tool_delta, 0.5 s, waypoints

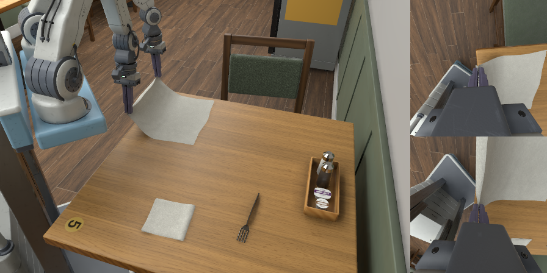R -269 684 1002, -6 98 -19, 95 -1 -30, 2. L -194 684 1264, 3 100 -1, 96 -3 -29, 2. Camera 778, 0 63 78, 100 0 0

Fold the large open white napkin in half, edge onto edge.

R492554462501500500501 L500555463498499500501
